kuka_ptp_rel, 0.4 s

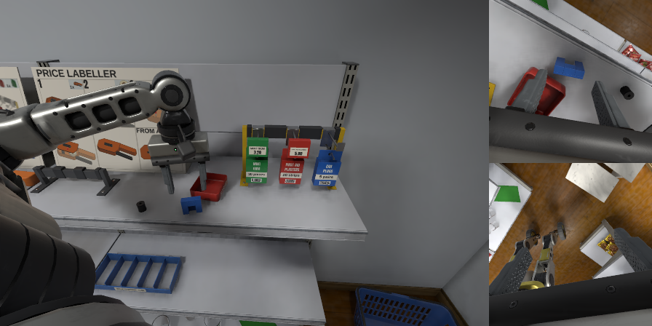R joints 133 67 -104 93 -71 115 -152, 388 -383 244, 0 0 -100, 0 -100 0, 110. L joints 112 93 -99 122 96 -101 -99, 308 400 81, -1 0 -100, -78 62 1, 60. Torso joints 482. Base. Head 41 32. Camera 108 58 377, 64 55 -53, 65 -76 0

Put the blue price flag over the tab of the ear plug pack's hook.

L: PTP_REL {A1 -4.26, A2 0.59, A3 -2.87, A4 0.47, A5 -3.62, A6 6.59, A7 -0.51}
